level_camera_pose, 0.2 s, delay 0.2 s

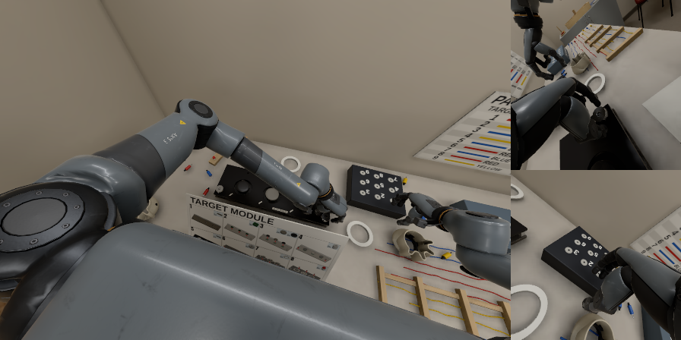R 499 577 196, -1 100 0, 27 0 96, 52, tips 17 12 124, 27 81 124, 6 81 125, -13 40 67. L 264 624 200, 0 100 0, -95 0 32, 24, tips 17 -19 123, 26 -74 125, 6 -44 75, -13 -40 67. Base. Head 17 57. Camera 684, 0 84 54, 100 0 0
R625644299499600500527500596052t500500500i500500500m500500500r500500500 L566656300500600500405500532024t500500500i500500500m500500500r500500500 B500500500 E500500

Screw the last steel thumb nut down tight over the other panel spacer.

L566656300500600500405500532016t500495501i500505500
